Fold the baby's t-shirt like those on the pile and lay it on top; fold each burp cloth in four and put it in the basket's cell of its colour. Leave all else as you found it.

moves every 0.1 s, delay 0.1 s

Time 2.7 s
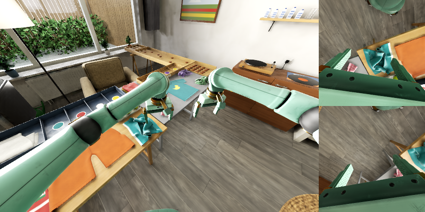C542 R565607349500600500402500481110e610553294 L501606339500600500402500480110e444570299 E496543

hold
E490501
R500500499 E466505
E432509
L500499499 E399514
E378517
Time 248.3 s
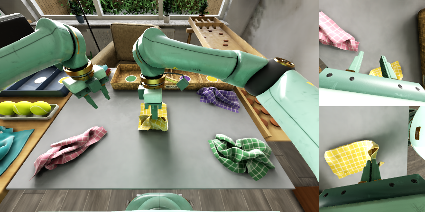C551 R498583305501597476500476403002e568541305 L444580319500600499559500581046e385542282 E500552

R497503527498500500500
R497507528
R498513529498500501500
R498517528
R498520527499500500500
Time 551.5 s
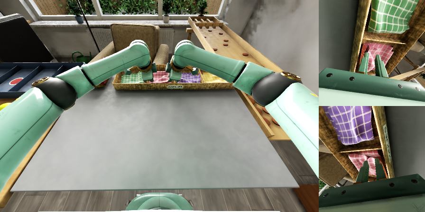C552 R517595377484588545492544411018e578549302 L491595376516588545490456589018e429553303 E500552

R504469483 L497469483
R507467479 L494467479
R506478484 L494478485
hold
hold
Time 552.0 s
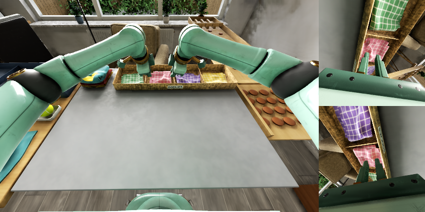C551 R519582370484588545492545411018e585541302 L489582369516588545490456589018e423547303 E500552

hold
R505496492499499499506 L494496491499500500507
R512493485497499499518 L487493483497501501518
R519491476495499499500 L478491476495501501500
R523490471494500499511 L473490471494501501512
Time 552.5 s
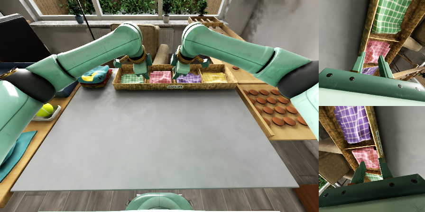C552 R523580366485589543493542409036e588540300 L485580364516589543491458590036e420546302 E500552

R525489468494499499500 L471489468494501501500
R525489468493499498512 L471488467493501502511
R526488468493499498500 L471489466493501502500
R526488468493499498511 L471489467493501502512
R526488467493499499500 L471489467493501502500
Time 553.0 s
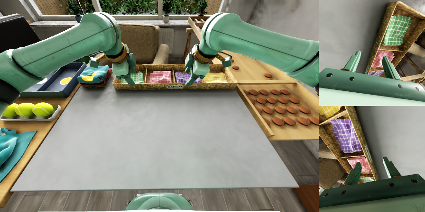C552 R535575350486593533496532406070e602535294 L470575348514593533493468594070e404541296 E500552

R525489467493499499512 L471488468493501502511
R525489467493499498500 L471488467492501501500
R525489468492499498511 L471488467492501501512
R525488468492499498500 L470488466493501502500
R526488468493499498512 L471488466493501502511
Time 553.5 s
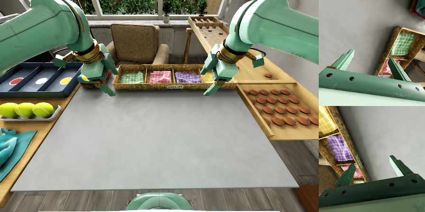C551 R548569334488597521498521402093e614530284 L455569332513597522496479598094e390535287 E500552

R526488467493500498500 L471488466492501502500
R525489469493500499505 L472489468493501501505
R520491475494499499500 L477491474494500501500
R514494482496499499500 L484493481496500501500
R508497490 L492496490
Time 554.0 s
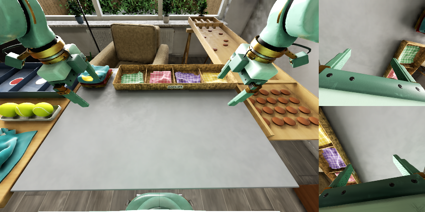C551 R560564319490599512500512401110e624526273 L442563317511599512497489599110e378530275 E500552

hold
R500499499499500499500
hold
hold
hold
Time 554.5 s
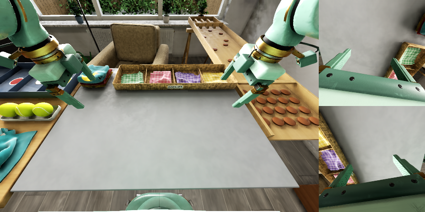C552 R561564317491599510500510400110e625525271 L440563315510599510497490599110e377529272 E500552

hold
hold
hold
hold
hold
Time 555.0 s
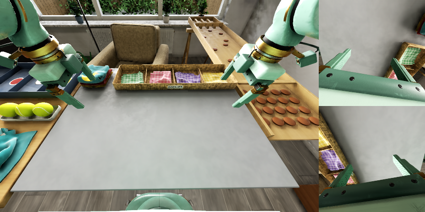C551 R561564317491599510500510400110e624525271 L440563315510599510497490599110e377529273 E500552

hold
hold
hold
hold
hold
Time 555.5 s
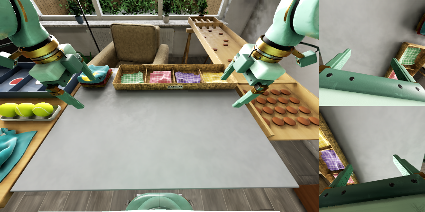C551 R561564317491599510500510400110e624525271 L440563315510599510497490599110e377529273 E500552

done
